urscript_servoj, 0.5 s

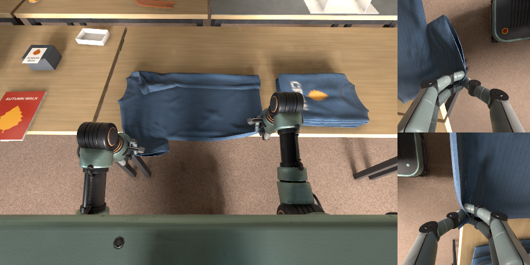R joints 9 3 102 3 -100 -6, 500 -250 818, 19 0 -98, 97 12 19, 0, tips 0 -4 142, 12 7 145, -12 7 145. L joints -10 4 127 4 -103 -9, 391 247 838, 22 0 -98, -96 19 -22, 0, tips 0 4 141, 12 -6 144, -12 -7 145. Torso joints 726. Base. Head 0 60. Camera 119 0 1471, 50 0 -87, 0 -100 0
servoj([0.1509, 0.0442, 1.7858, 0.0463, -1.7396, -0.1090]) # right
rq_move(255) # right
set_thumb([0.000, -0.004, 0.142]) # right
set_index([0.012, 0.007, 0.145]) # right
set_middle([-0.012, 0.007, 0.145]) # right
servoj([-0.1821, 0.0650, 2.2093, 0.0630, -1.8010, -0.1544]) # left
rq_move(255) # left
set_thumb([0.000, 0.004, 0.141]) # left
set_index([0.012, -0.006, 0.144]) # left
set_middle([-0.012, -0.007, 0.145]) # left
set_torso([0.726])
set_base([0.000, 0.000, 0.0000])
set_head([0.0003, 1.0502])

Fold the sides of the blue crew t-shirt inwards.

servoj([0.1603, 0.0472, 1.8012, 0.0494, -1.7646, -0.1075]) # right
set_thumb([0.000, 0.013, 0.132]) # right
set_index([0.012, -0.008, 0.137]) # right
set_middle([-0.012, -0.008, 0.137]) # right
servoj([-0.0614, 0.0685, 2.2533, 0.0731, -1.9056, -0.1023]) # left
set_thumb([0.000, -0.013, 0.131]) # left
set_index([0.012, 0.008, 0.137]) # left
set_middle([-0.012, 0.009, 0.137]) # left
set_head([0.0003, 1.0485])
